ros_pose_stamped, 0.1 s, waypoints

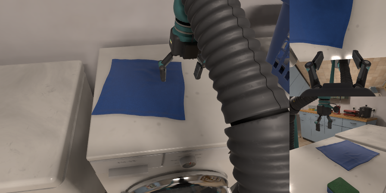R 453 52 140, 1 0 -100, -3 -100 0, 83. Camera 94 187 462, 67 -7 -74, -11 -99 -1
pose: {position: {x: 0.4529, y: 0.0521, z: 0.1398}, orientation: {x: 1.000, y: -0.015, z: 0.003, w: 0.002}}
gripper: {position: 0.0833}

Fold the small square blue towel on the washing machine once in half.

pose: {position: {x: 0.4626, y: 0.1232, z: 0.1233}, orientation: {x: 1.000, y: -0.001, z: 0.003, w: 0.000}}
gripper: {position: 0.0543}
